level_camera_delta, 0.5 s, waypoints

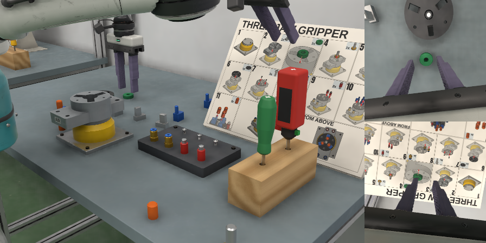R 222 163 918, 48 73 48, -70 0 71, 35. L -185 375 1267, -1 100 0, -70 0 71, 55. Base. Camera 414, -1 37 93, 100 3 0

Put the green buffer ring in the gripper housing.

R500501500500500500500 L501526502501500499500 B500500500
